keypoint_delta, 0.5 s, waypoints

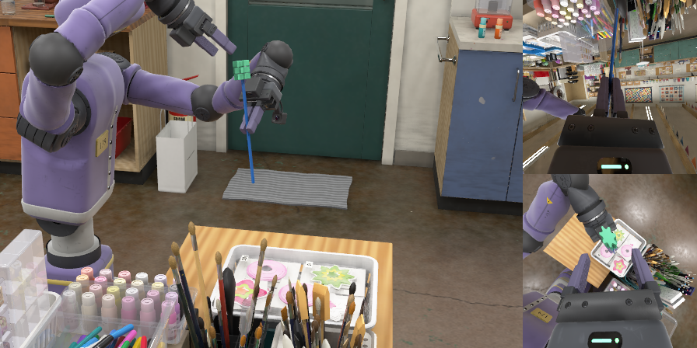R -71 320 1348, 69 68 23, 52 -25 -82, 60. L -17 469 1341, -30 58 -75, 84 -22 -50, 4. Camera 871, 1 39 92, 100 -2 0

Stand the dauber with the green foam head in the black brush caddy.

R541540518499502498499501498 L500500500505499498497501503
